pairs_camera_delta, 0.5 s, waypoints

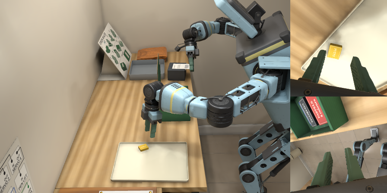R 267 -158 1881, 2 99 -15, 25 14 96, 24. L 22 160 1488, -8 90 44, 41 43 -81, 46. Base. Camera 970, -7 -87 -50

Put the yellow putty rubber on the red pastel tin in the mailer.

R: position x=+0 y=+0 z=-1 rotation rx=+0.8 ry=-0.3 rz=+0.4 | L: position x=-13 y=+22 z=+3 rotation rx=-0.2 ry=-0.5 rz=+0.3 | base forward=+0 left=+0 turn_left=+0.0
